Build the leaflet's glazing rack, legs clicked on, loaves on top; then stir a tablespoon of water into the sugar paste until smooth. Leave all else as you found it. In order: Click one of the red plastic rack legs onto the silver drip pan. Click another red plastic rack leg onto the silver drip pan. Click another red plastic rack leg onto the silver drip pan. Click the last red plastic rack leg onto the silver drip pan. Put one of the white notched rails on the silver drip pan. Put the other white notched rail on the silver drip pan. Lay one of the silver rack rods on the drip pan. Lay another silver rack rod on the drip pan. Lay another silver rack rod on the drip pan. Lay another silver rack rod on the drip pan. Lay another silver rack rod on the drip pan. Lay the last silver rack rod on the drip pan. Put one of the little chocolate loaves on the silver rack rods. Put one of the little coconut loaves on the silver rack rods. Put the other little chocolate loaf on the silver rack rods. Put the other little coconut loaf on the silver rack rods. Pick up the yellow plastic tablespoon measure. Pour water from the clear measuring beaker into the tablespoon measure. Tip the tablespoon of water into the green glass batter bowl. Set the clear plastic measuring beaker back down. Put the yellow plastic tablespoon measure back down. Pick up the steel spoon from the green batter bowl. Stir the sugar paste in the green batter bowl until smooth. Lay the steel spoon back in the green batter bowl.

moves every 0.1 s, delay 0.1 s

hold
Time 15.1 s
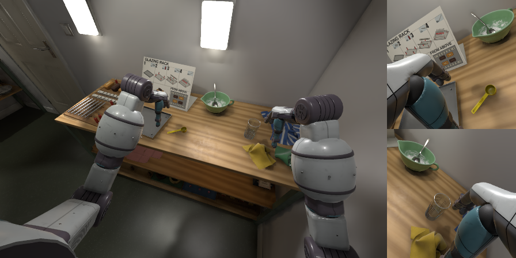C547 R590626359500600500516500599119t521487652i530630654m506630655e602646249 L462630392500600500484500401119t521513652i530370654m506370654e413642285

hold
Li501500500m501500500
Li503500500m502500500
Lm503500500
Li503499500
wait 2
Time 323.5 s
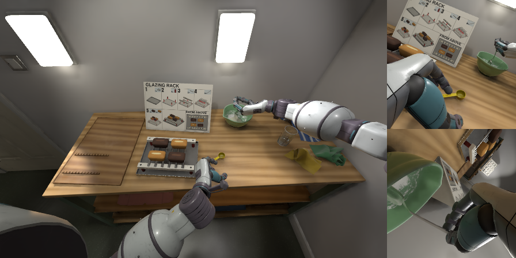C547 R568634428458504590414528458000t519549652i533565653m508566654e639577290 L531653327567564538550500413030t521477653i522407654m509446593e417660224

R501499481e514495487
R509499484
R515500490
R518500498
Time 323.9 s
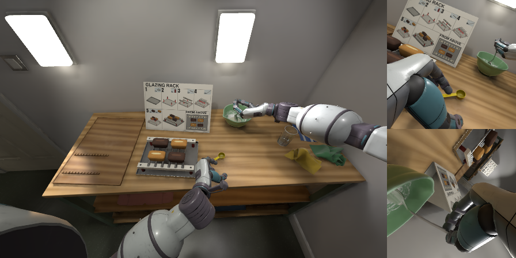C547 R568634421458504591413528459000t519549652i533565653m508566654e644575285 L531653326567564538550500413030t521477653i522407654m509446593e416660224

R517501506t508531486
R512502514
R506502519
R498501519
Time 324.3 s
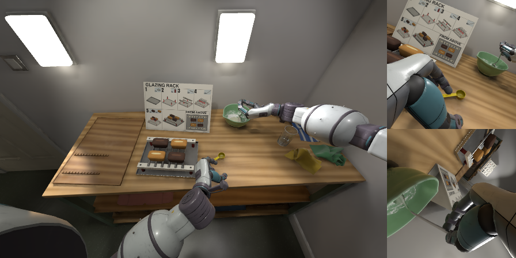C547 R575634424458504591414528458000t519549652i533565653m508566654e643576286 L531653326566564538550500413030t521477653i522407654m509446593e416660224

R492500515
R486499509
R482498502
R483499493
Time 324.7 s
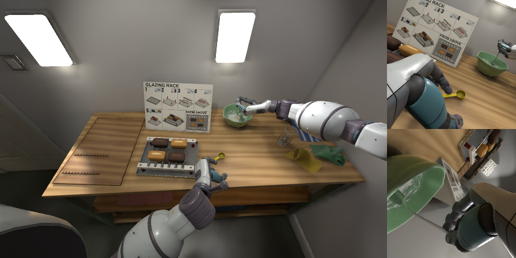C547 R571634429457504590414528458000t519549652i533565654m508565654e639577290 L531653326566564538550500413030t521477653i522407654m509446593e417660224

R486499488
R493499490
R497499496
hold
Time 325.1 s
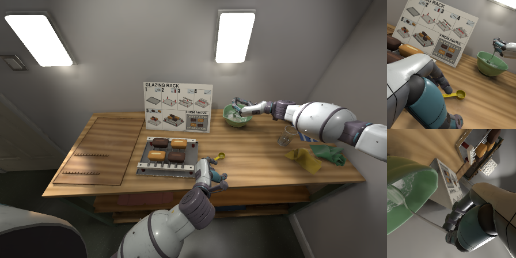C547 R566634426458504591413528459000t519549652i533565654m508565654e641577288 L531653326567564538550500413030t521477653i522407654m509446593e416660224

hold
Rt509531486
hold
hold
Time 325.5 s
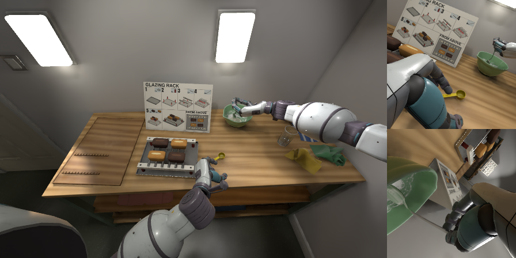C547 R566634425458504591413528458000t520549652i533565654m508565654e641577288 L531653326567564538550500413030t521477653i522407654m509446593e417660224

R502500492
R504501485e511496489
R511502484e512495487
R516501489
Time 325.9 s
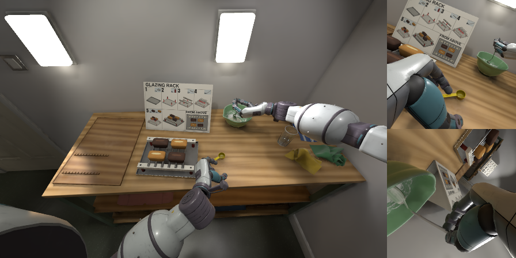C547 R567634422458504591413528459000t520549652i534565654m508565654e643576286 L531653326567564538550500413030t521477653i522407654m509446593e417660224

R518500497
R517500505
R512499513
R506499517
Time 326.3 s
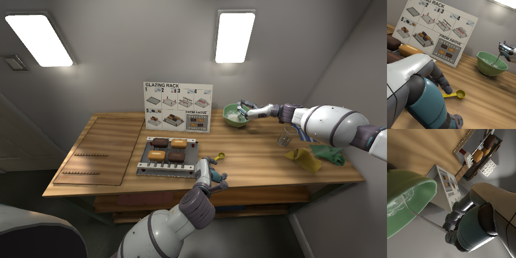C547 R574635421458504591413528459000t520549652i534565654m508565654e645575284 L531653327567564538550500413030t521477653i522407654m509446593e416660225

R497499518i496485493
R491500516
R484499510
R482499503
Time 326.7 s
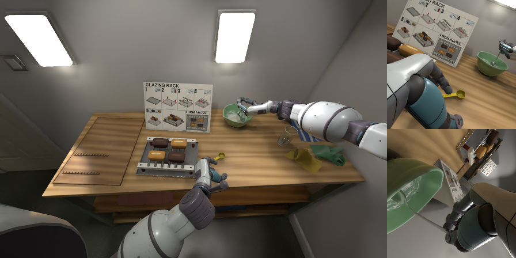C547 R573634428458504590414528458000t520549652i532565654m507565654e639576290 L531653326566564538550500413030t521477653i522407654m509446593e417660224

R482499494
R487500487
R494500483t509532485
R501500482
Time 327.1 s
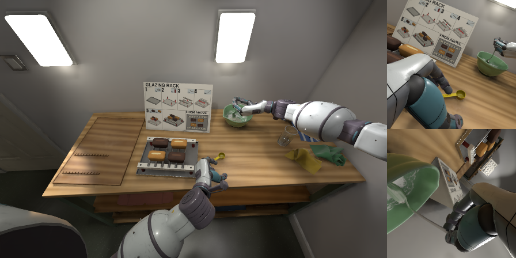C547 R567634426458504591413528459000t520549652i532566654m507565654e641577289 L531653326567564538550500413030t521477653i522407654m509446593e417660224

R509500485
R516501490e509495491
R519500499
R518499506
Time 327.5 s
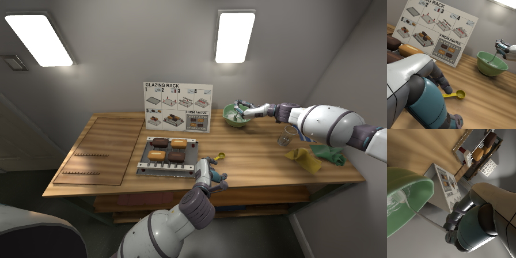C547 R571634420458504591413528459000t520549652i532566654m507565654e645575283 L531653327567564538550500413030t521477653i522407654m509446593e416660224

R512499514
R506500518
R497501519
R490501517
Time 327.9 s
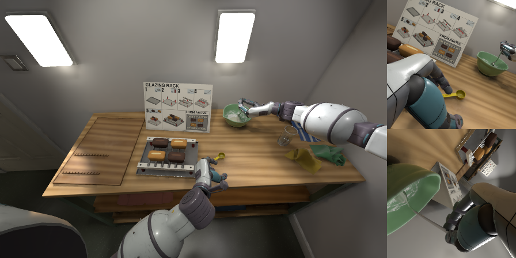C547 R575634425458504590414528458000t520549652i532566654m507565654e643575286 L531653327566564538550500413030t521477653i522407654m509446593e416660224

R485500510
R482500502
R484500492
R487500485
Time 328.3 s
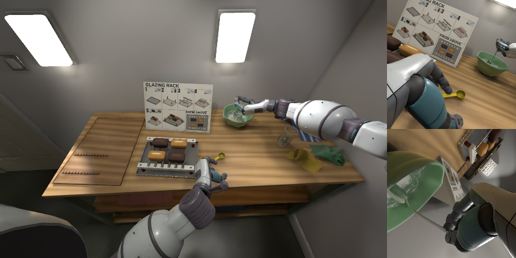C547 R570634429458504591414528458000t520549652i532566654m507565654e639577290 L531653326567564538550500413030t521477653i522407654m509446593e417660224

R495499482
R501499481
R509500485
R515501491
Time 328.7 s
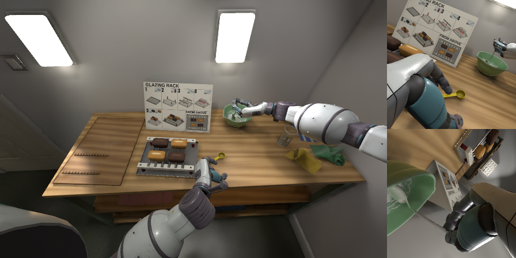C547 R567634423458504591413528459000t520549652i532566654m507565654e643576286 L531653327567564538550500413030t521477653i522407654m509446593e416660224

R518501500e503496498
R518500507
R512499513
R505500517
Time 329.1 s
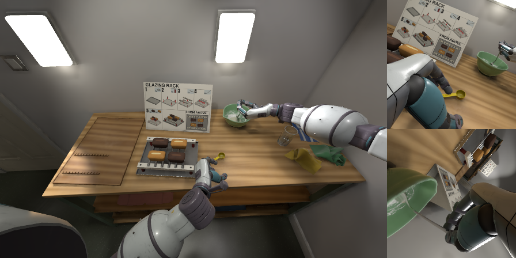C547 R574634422458504591413528458000t520549652i532566654m507565654e644575285 L531653326567564538550500413030t521477653i522407654m509446593e416660224

R496500518
R490500516
R486500509
R483500502
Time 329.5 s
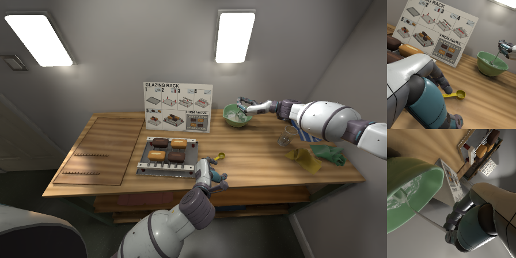C547 R573634428458504590414528458000t520549652i532566654m507565654e640576289 L531653326566564538550500413030t521477653i522407654m509446593e417660224

R485501493
R488501486
R496500482
R502499482
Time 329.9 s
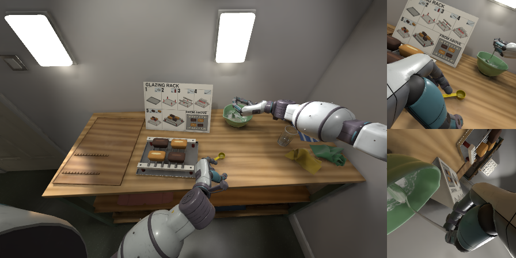C547 R567635426458504591413528459000t520549652i532566654m507565654e640577289 L531653326567564538550500413030t521477653i522407654m509446593e417660224

R510499485
R515500491
R518500499e503495497
R517500507
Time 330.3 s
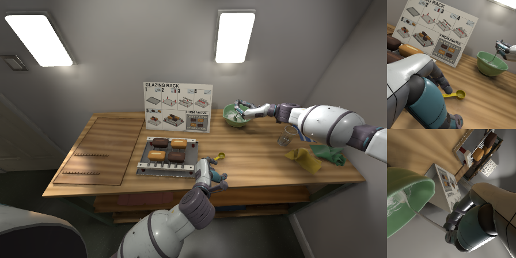C547 R571634420458504591413528459000t520549652i532566654m507565654e645576283 L531653327567564538550500413030t521477653i522407654m509446593e416660224

R512500514
R506502517
R498500517
R491498516
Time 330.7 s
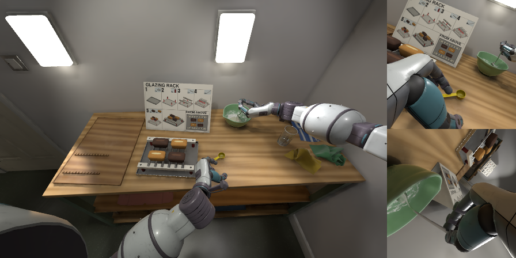C547 R575635425458504590414528458000t521549652i532566654m507565654e642576287 L531654327566564538550500413030t521477653i522407654m509446593e416660225

R485499509
R482499501
R484500492
R488500487
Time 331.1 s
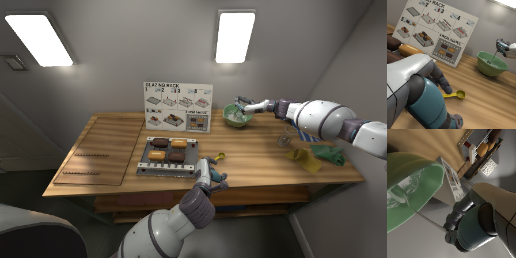C547 R569634429458504591414528458000t521549652i532566654m507565654e639577290 L531653327567564538550500413030t521477653i522407654m509446593e417660224

R494500490
hold
hold
hold
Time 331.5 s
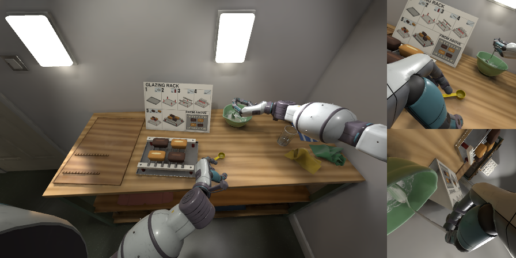C547 R567634426458504591413528459000t521549652i532566654m507565654e641577289 L531653327567564538550500413030t521477653i522407654m509446593e416660225

hold
hold
hold
R501499492
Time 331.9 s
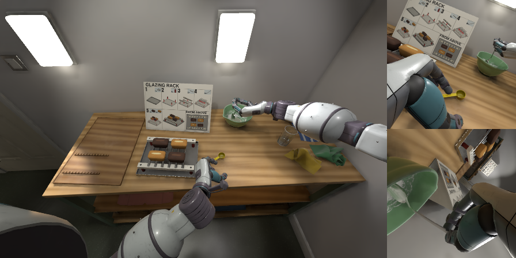C547 R567634426458504591413528458000t521549652i532566654m507565654e641577288 L531653327567564538550500413030t521477653i522407654m509446593e416660225

R503499486
R510499485
R514499490
R517500497
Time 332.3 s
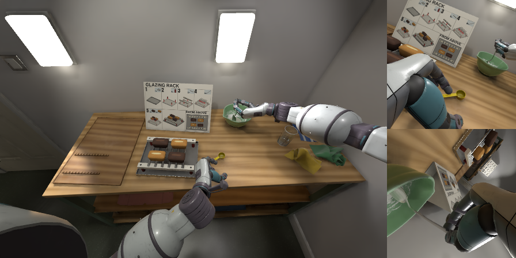C547 R569634421458504591413528459000t521549652i532566654m507565654e645576284 L531653327567564538550500413030t521477653i522407654m509446593e416660225

R516501505
R511500512e494497509
R504499517
R497498517
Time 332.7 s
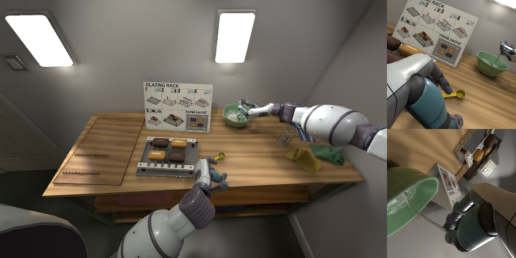C547 R575634424458504591414528458000t521549652i532566654m507565654e643575286 L531653327566564538550500413030t521477653i522407654m509446593e416660225

R492500514
R487499509
R484499502
R484500494
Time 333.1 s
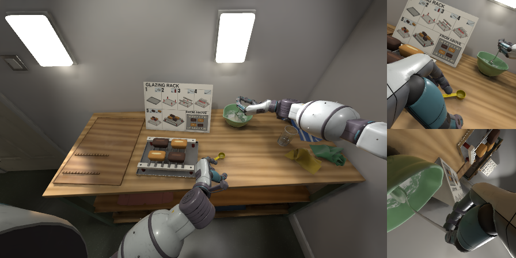C547 R572634429458504590414528458000t521549652i532566654m507565654e640576290 L531653327566564538550500413030t521477653i522407654m509446593e417660224

R488501488
R495501485
R501500484
R509500486
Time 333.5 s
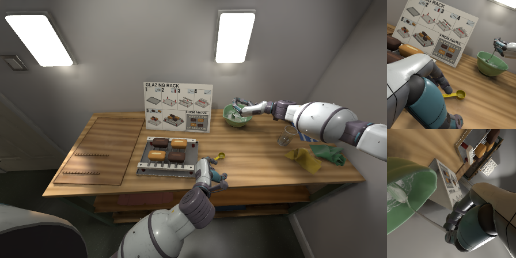C547 R567634425458504591413528459000t521549652i532566654m507565654e642576288 L531653327567564538550500413030t521477653i522407654m509446593e417660225

R514501491
R517501498
R516501506
R511499513
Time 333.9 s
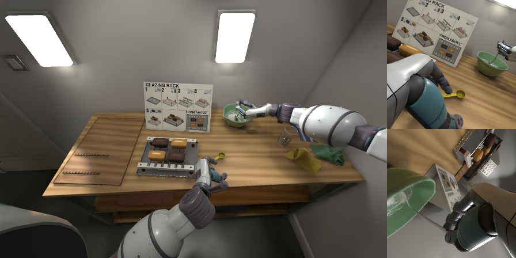C547 R573634421458504591413528459000t521549652i532566654m507565654e645576284 L531653327567564538550500413030t521477653i522407654m509446593e416660225

R506499516e491498513
R499499516e489498514
R491500514
R485499509
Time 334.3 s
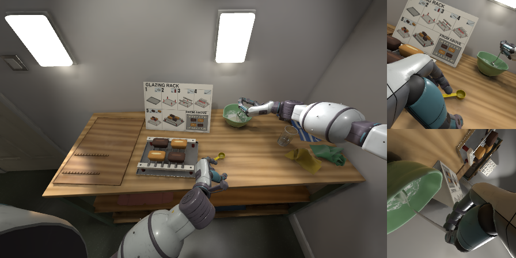C547 R575634426458504590414528458000t521549652i532566654m507565654e642576288 L531653327566564538550500413030t521477653i522407654m509446593e416660224

R483501503
R485501494
R488499488
R495499483
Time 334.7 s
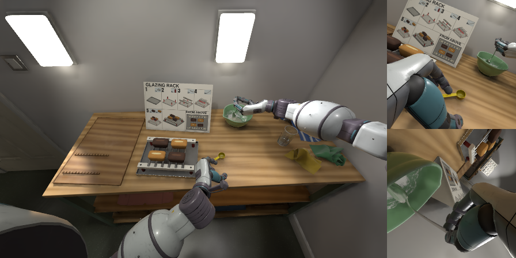C547 R568634428458504590414528458000t521549652i532566654m507565654e639577290 L531653327567564538550500413030t521477653i522407654m509446593e417660224

R501499482
R509500486
R514501491
R516501498
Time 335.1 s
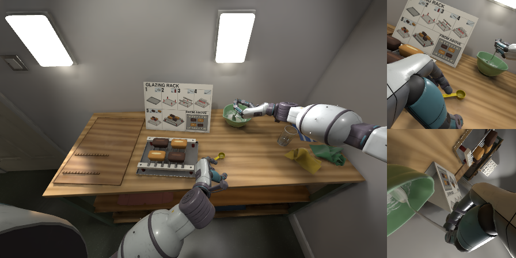C547 R568634422458504591413528459000t521549652i532566654m507565654e644576285 L531653327567564538550500413030t521477653i522407654m509446593e416660225

R515501505
R510500512
R505501516
R499500517
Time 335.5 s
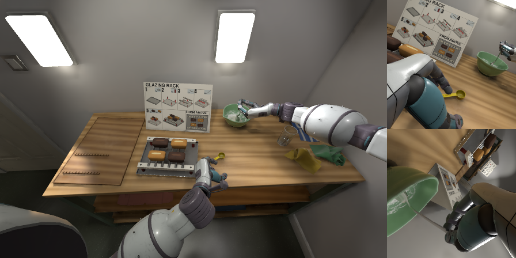C547 R574634423458504591414528458000t521549652i532566654m507565654e644576285 L531653327566564538550500413030t521477653i522407654m509446593e416660225

R492500515e489499514
R487500509e492498510
R484500502
R485499494
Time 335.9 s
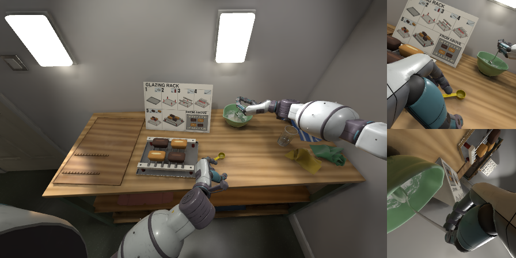C547 R571635429458504590414528458000t521549652i532566654m507565654e639576290 L531653327566564538550500413030t521477653i522407654m509446593e417660224

R488499488
R495500484
R501499484
R509499486t507531486
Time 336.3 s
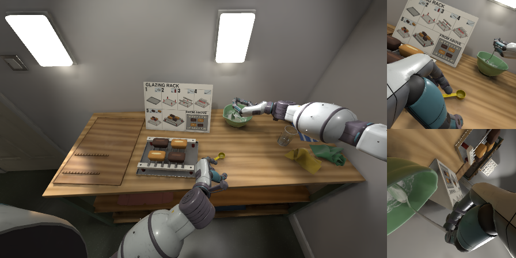C547 R567634424458504591413528459000t521549652i532566654m507565654e643576286 L531653327567564538550500413030t521477653i522407654m509446593e417660225

R514499490
R517499498
R517500506
R512500513
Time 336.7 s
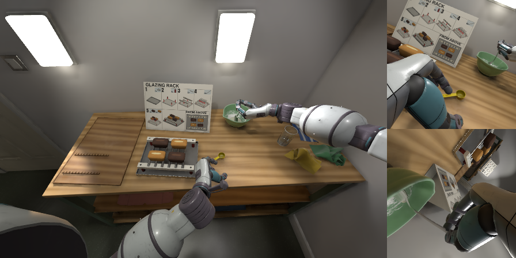C547 R572634421458504591413528459000t521549652i532566654m507565654e645576284 L531653327567564538550500413030t521477653i522407654m509446593e416660225

R506500517
R497500517
R490500514
R485499508
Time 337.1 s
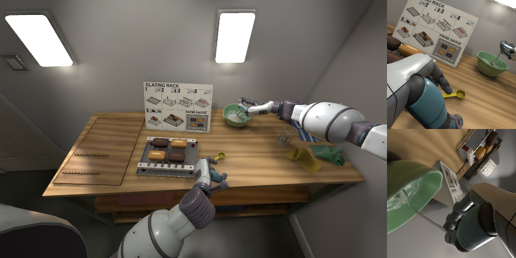C547 R574634427457504590414528458000t521549652i532566654m507565654e641576288 L531653327566564538550500413030t521477653i522407654m509446593e416660224

R482498502
R483499494e502497499
R487501489
R494501491
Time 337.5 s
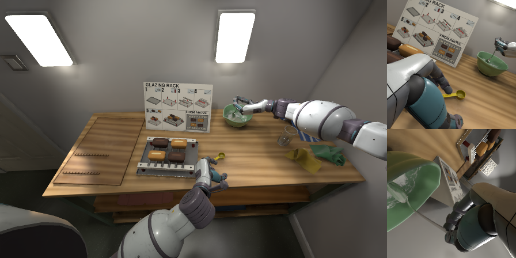C547 R567634427458504591413528459000t521549652i532566654m507565654e640576289 L531653327567564538550500413030t521477653i522407654m509446593e417660224

hold
hold
hold
hold
